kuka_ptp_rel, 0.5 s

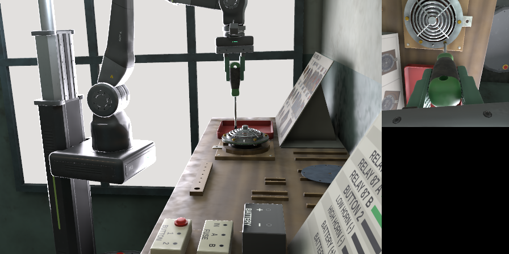R joints -8 21 80 0 79 76, 520 -2 222, 1 0 -100, -93 -37 0, 31. Torso joints 424. Base. Camera 893 -1253 378, -38 90 -23, 92 38 -4

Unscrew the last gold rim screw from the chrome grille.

PTP_REL {A1 0.20, A2 -0.38, A3 0.54, A4 -0.30, A5 -0.18, A6 -59.48}
GRIP(21.4)
